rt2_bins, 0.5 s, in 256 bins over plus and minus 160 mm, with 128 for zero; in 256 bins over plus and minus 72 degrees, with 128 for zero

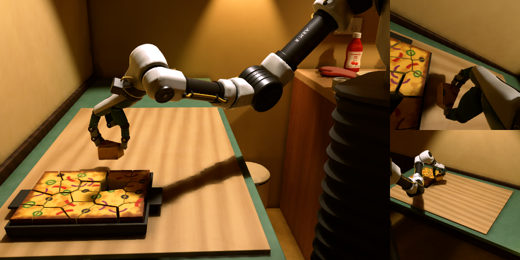R 529 -505 96, -1 0 -100, 41 -91 0, 52, tips 15 13 124, 24 79 125, 7 80 125, -10 42 56, -22 42 51. Base. Camera 955 214 439, -66 -66 -36, -71 70 1

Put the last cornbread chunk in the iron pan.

0 128 128 128 128 128 128 157 128 128 128 128 128 128 128 128 128 128 128 128 128 128 128 124 137 143
